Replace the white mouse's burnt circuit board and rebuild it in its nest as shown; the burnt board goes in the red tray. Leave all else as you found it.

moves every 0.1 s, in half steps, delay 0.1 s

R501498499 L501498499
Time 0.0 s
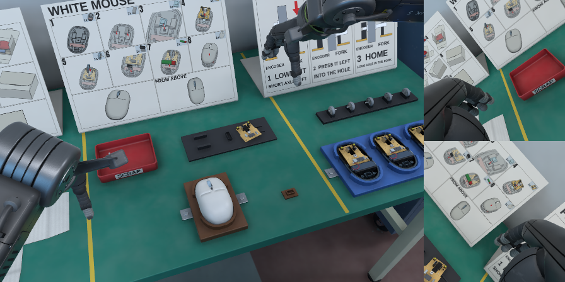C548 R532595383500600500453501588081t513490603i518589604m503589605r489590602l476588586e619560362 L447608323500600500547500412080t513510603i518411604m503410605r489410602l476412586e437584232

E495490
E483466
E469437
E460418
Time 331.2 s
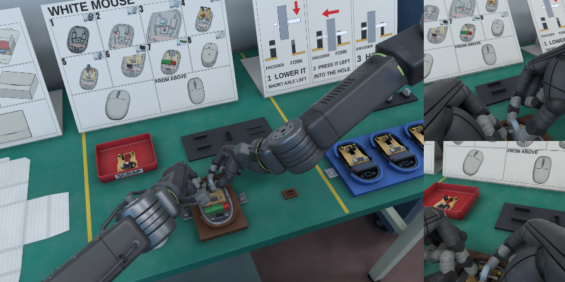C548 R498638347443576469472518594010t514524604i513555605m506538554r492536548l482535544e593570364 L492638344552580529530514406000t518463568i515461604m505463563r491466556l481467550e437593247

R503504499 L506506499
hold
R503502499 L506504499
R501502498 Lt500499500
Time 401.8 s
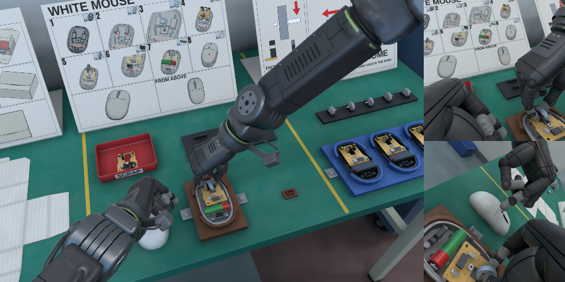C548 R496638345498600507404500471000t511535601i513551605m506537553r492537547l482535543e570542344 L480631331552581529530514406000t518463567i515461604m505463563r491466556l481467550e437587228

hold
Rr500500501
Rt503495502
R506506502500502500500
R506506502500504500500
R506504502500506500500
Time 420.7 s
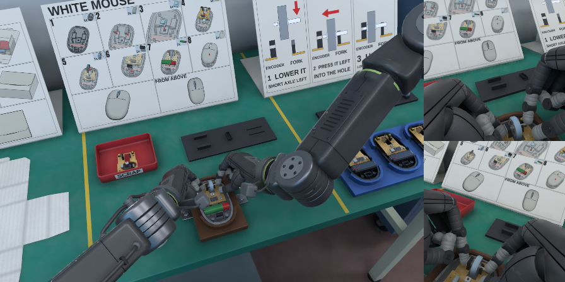C548 R502638345449586497471486595000t512530604i513548605m505537562r492534556l482533550e586570362 L492640344552581528530514406000t518463568i514459605m505463563r491466556l481467550e438595246

Li500499501
Li499496501
Li499499500
Li499500500
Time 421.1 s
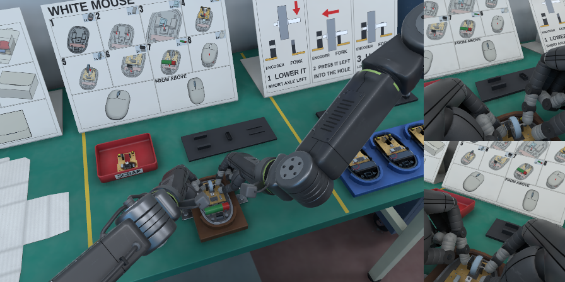C548 R502638345449586497471486595000t512530604i513549605m505537562r492534556l482533550e586570362 L492640344552581528530514406000t518463568i514459605m505463563r491466556l481467550e438595246

Li499498500
R503500499
hold
R503496499i499500501 Li499498500
R502494504
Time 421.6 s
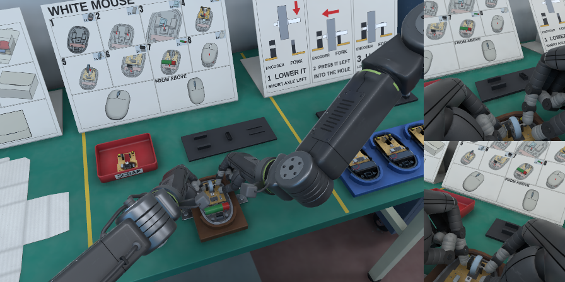C548 R502638345449586497471486595000t512530604i513549605m505537562r492534556l482533550e586570362 L492640344552581528530514406000t518463567i515460604m505463563r491466556l481467550e438596246

R502494508496500499500
R499496512494500498500
R498498513491500499500i500500499
R498498511492500497500
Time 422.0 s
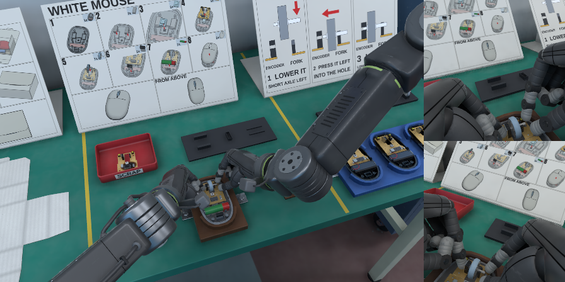C548 R502638346449586495471489595000t512530604i513549606m505537562r492534556l482533550e587569362 L492640344552581528530514406000t518463567i515460604m505463563r491466556l481467550e438596246

R498500506492500497500
R497502501494500498500
R497504501494500498500
R497504498
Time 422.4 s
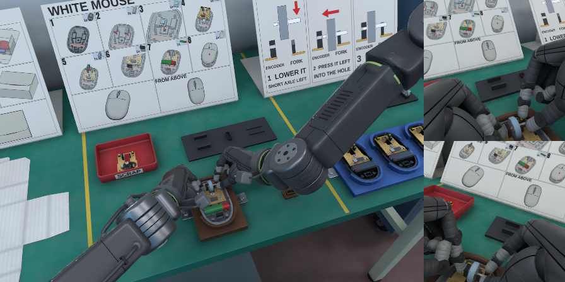C548 R501638347451587491471493595000t512530604i513549605m505537562r492534556l482533550e588569363 L492640344552581528530514406000t518463567i515460604m505463563r491466556l481467550e438596246

R497502498 Li499497501
R498502496
Li499496501
Li499497501
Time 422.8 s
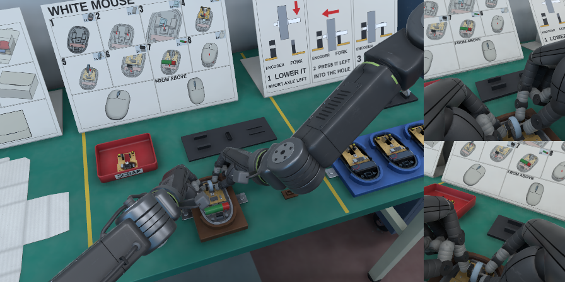C548 R500638347451587490471495595000t512530604i513549605m505537562r492534556l482533550e587569362 L492640344552581528530514406000t518463568i514459605m505463563r491466556l481467550e438595246

hold
R501502498
hold
Li499498501
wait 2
Li500499500
Li499498501
R500502500503500502500i500499500 L507506500i499497501
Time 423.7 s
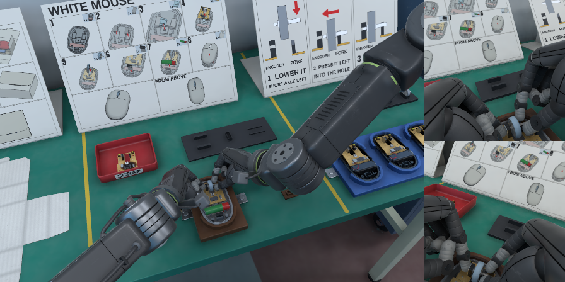C548 R500638347451587490471494595000t512530604i513549605m505537562r492534556l482533550e587569362 L492640344552581528530514406000t518463568i514459605m505463563r491466556l481467550e438595246

R498502499505500503500 Li499496501
R499502497506500502500 L507506497i499498501
R501500498506500502500 Li500499500
R501500498506500502500 L507506497
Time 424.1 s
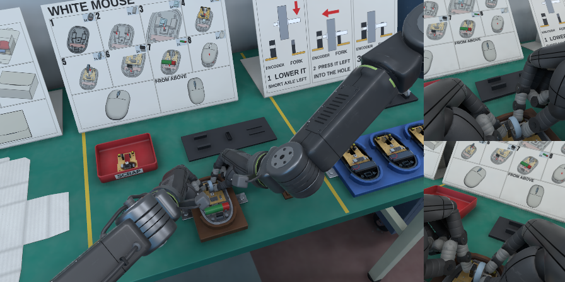C548 R499639347450586492471492595000t512530604i513549605m505537562r492534556l482533550e586570362 L492640344552581528530514406000t518463568i514459605m505463563r491466556l481467550e438596246

R501500498508500503500t501500500
R499500497508500503500 L508508496i500501500
R499500497506500502500
Rt501501500 Li500503499
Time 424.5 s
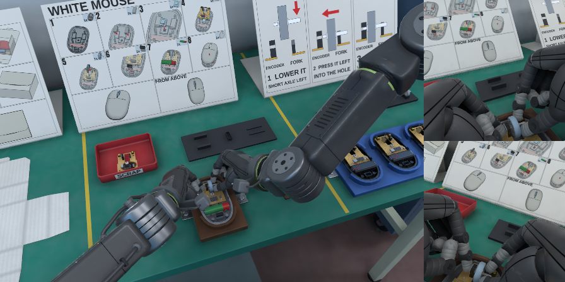C548 R499639347449586496471487595000t513530604i513548605m505537562r492534556l482533550e585570362 L492640344552581529530514406000t518463568i514458605m505463563r491466556l481467550e438596246

R500500500502500501500 Li500502499
R500500500
hold
Li499500500
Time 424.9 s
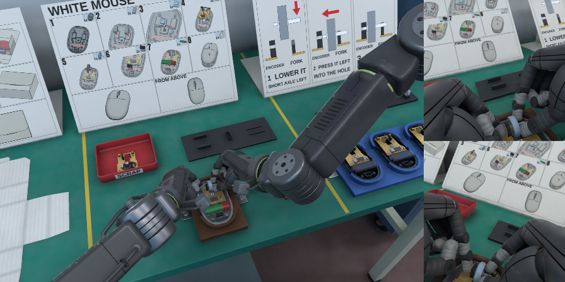C548 R499639346449586497471486595000t513530604i513548605m505537562r492534556l482533550e584571362 L492640344551581529530514406000t518463568i514457605m505463563r491466556l481467550e438596246

hold
Li500501500
Rt500501500 Li500502499
Rt500501501 Li500503499
R498500499 Li501504499
R498502499497504501500 Li501505498
